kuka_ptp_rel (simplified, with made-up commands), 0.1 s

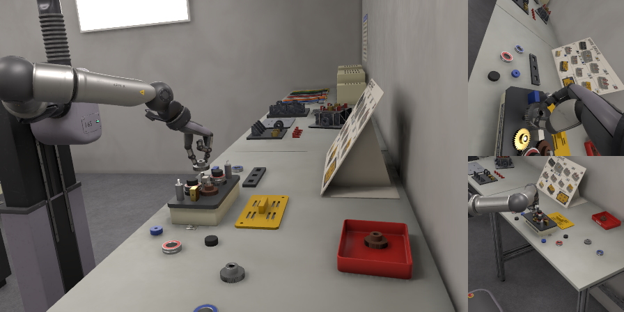R joints 114 55 60 113 -88 -39 12, 491 -82 120, 0 0 -100, 69 72 0, 8, tips 13 24 104, 13 53 105, 6 37 53, -8 36 47. Torso joints 779. Base. Camera 854 -996 380, -28 93 -25, 96 26 -8

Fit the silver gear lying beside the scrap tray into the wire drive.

PTP_REL {A1 -0.20, A2 -0.06, A3 -0.21, A4 -0.01, A5 -0.34, A6 0.32, A7 0.16}
GRIP(0.0)
